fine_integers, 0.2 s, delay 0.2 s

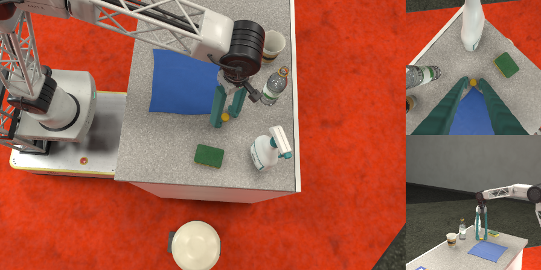R 849 -99 25, 0 0 -100, -81 -59 0, 46. Camera 778 -448 962, 0 28 -96, 100 6 1
84888,-9918,2488,27951,-14278,18,4631

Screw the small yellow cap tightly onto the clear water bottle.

84888,-9917,2351,27954,-14295,39,3632
